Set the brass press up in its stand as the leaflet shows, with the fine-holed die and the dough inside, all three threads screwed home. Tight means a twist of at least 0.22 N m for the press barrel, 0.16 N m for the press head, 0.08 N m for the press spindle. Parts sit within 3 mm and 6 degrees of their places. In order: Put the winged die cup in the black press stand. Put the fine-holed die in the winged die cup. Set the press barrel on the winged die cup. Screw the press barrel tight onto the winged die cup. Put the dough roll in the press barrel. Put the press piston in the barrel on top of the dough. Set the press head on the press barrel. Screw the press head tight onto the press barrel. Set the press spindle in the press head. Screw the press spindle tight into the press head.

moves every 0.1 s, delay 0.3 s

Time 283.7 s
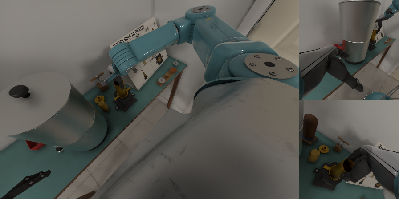C558 R466604334499600499446500584042t515517624i521575626m504574625e543549350 L427610229558575533550500413096t515512623i521394624m504394625e437578124

Rt501498500i500502500m500502500
Rt501493500i500507500m500507500
Rt500491500i500510500m500510500
Rt500494500i500507500
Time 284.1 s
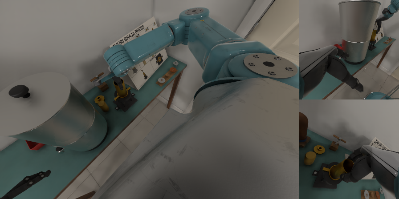C558 R466604334499600500454500589047t515515624i521578626m504577625e540549350 L427610229558575533550500413096t515512623i521394624m504394625e437578124

Ri500502500m500503500
hold
hold
R500500500500477500500t500501500
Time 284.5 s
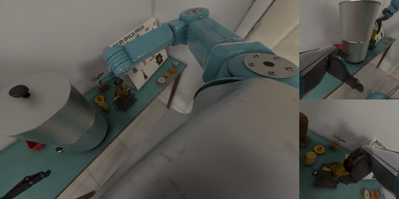C558 R466604334500600499454500589065t515507625i522587626m504586625e540549350 L427610229558575533550500413096t515512623i521394624m504394625e437578124

R500500500500454500500e542490499
R501500501500445500500
R501500500500445500500e537487496
R500500500500450501500e524482497
R499499501499457502500e510482498
